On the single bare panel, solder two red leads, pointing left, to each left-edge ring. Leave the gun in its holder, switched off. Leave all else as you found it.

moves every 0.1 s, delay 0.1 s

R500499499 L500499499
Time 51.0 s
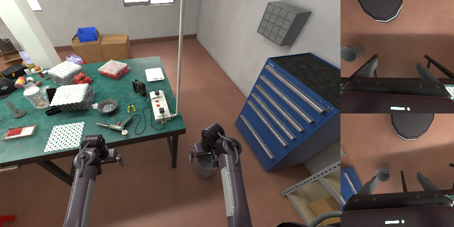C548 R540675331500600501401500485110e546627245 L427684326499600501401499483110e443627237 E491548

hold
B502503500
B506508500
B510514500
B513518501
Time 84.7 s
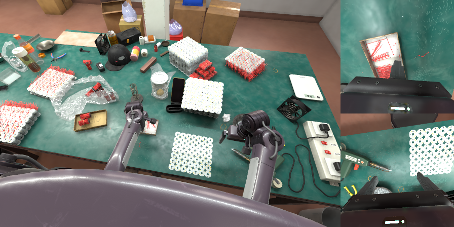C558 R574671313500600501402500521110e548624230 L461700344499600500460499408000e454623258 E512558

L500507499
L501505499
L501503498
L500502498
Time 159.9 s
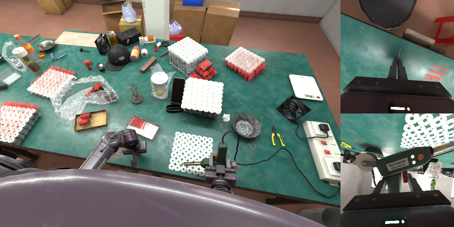C558 R553667301520533592403522513054e595611204 L458705310499600501401499487004e422620239 E512558

R477493494507495495500e485506493
Re496501497
hold
hold
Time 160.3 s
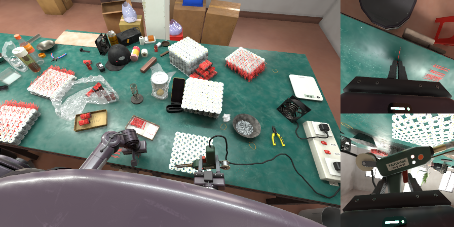C558 R543665299515522596405529509054e589614202 L458704311499600501401499487004e423620239 E512558

hold
hold
R500499499
R501500500
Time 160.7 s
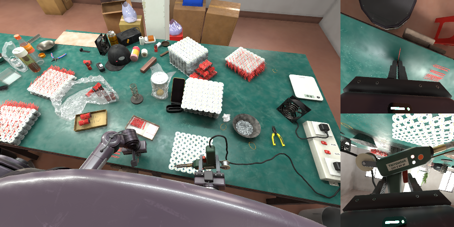C558 R543665299515522596405529508054e588614202 L458704310499600501401499487004e422620239 E512558

hold
R500499499
hold
hold
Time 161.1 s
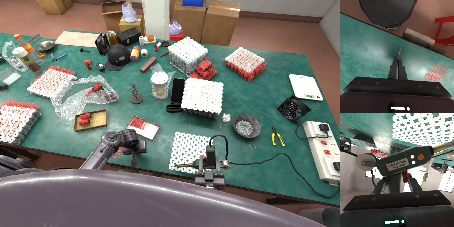C558 R543665299515522596405529509054e589614202 L458704310499600501401499487004e422620239 E512558

hold
L500499501
L500499502500500500495
hold
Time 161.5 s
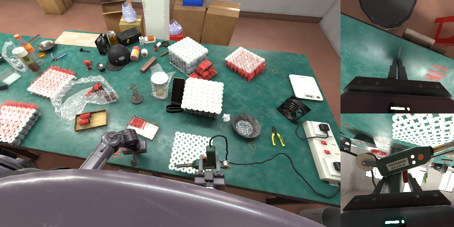C558 R543665299515522596405529508054e589614202 L458704311499600501401499487004e423620239 E512558

L500499500
L500495499
L501491498
L507489495
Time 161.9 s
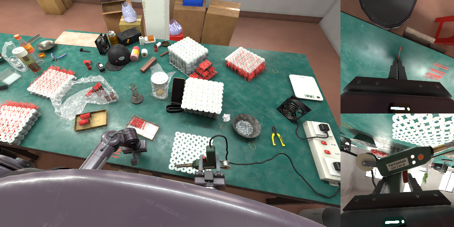C558 R543665299515522596405529508054e589614202 L458703311499600501401499487000e423620239 E512558

L513490493500499500500
L513493492501493501500
L512496492502486501500
L510497493502483501500
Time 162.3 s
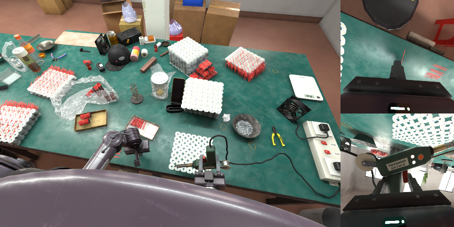C558 R543665299515522596405529508054e588614202 L463700309498600501401499483000e425621236 E512558

L510497493502483501500
L510498493501483501500
L509499494501483502500
L510499494502483502500
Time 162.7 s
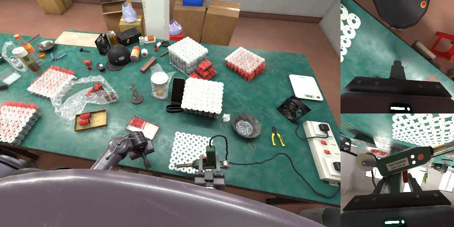C558 R543665299515522596405529508054e589614202 L468699306496600503410497457000e425620233 E512558

L510499494502483501500
L509499494502483501500
L509499494502483502500
L509498493502483502500
